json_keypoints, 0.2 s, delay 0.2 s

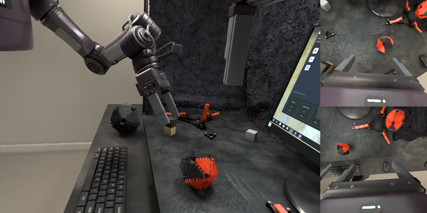R 517 -359 262, 0 0 -100, 0 -100 0, 110. L 496 -61 125, 40 -36 -84, -42 -89 19, 110. Camera 398 -507 286, 15 95 -29, 99 -15 4
{"right": {"points": [517.0, -359.3, 382.0, 516.8, -294.4, 261.9, 516.7, -424.4, 262.0]}, "left": {"points": [448.0, -17.7, 226.3, 468.6, -119.2, 137.5, 523.0, -3.7, 113.1]}}

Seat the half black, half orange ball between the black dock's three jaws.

{"right": {"points": [516.7, -359.5, 381.9, 516.6, -294.6, 261.8, 516.5, -424.6, 262.0]}, "left": {"points": [471.4, -115.4, 221.4, 492.7, -200.3, 116.6, 547.5, -82.5, 113.0]}}
